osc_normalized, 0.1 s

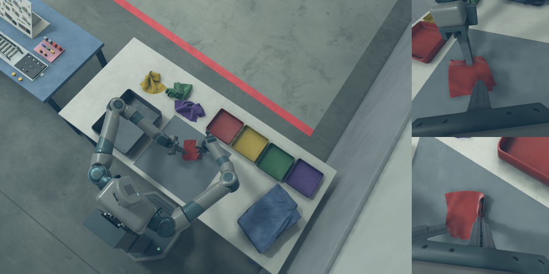R 631 -63 817, -10 22 -97, 41 -88 -24, 3. L 556 13 844, 27 -51 -82, -88 -47 1, 0. Base. Camera 52 -410 2976, 30 16 -94, 59 -81 5

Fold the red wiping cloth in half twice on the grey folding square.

[0.000, 0.000, 0.000, 0.000, 0.000, 0.000, 0.95, 0.112, 0.005, 0.006, -0.022, 0.018, -0.002, 1.00, 0.000, 0.000, 0.000]
